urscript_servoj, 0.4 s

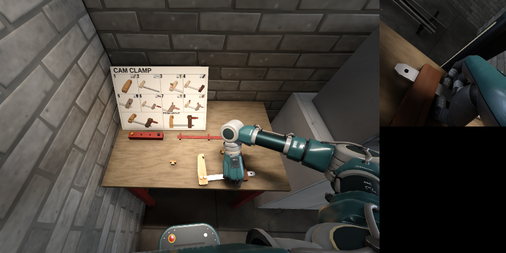R joints 44 50 -78 101 85 -98 -128, 318 -210 2, -1 -4 -100, -100 1 1, 6, tips 17 31 107, 18 61 108, 7 43 66, -10 40 60, -20 39 54. Torso joints 796. Base. Head -5 55. Camera 124 -10 676, 57 -4 -82, -8 -100 0
servoj([0.7764, 0.8785, -1.3620, 1.7563, 1.4837, -1.7062, -2.2422])
rq_move(239)
set_thumb([0.017, 0.031, 0.107])
set_index([0.018, 0.061, 0.108])
set_middle([0.007, 0.043, 0.066])
set_ring([-0.010, 0.040, 0.060])
set_little([-0.020, 0.039, 0.054])
set_torso([0.796])
set_base([0.000, 0.000, 0.0000])
set_head([-0.0825, 0.9629])

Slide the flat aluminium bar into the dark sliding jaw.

servoj([0.7750, 0.8838, -1.3617, 1.7558, 1.4828, -1.7051, -2.2472])
rq_move(230)
set_thumb([0.017, 0.028, 0.107])
set_index([0.018, 0.063, 0.108])
set_ring([-0.010, 0.040, 0.059])
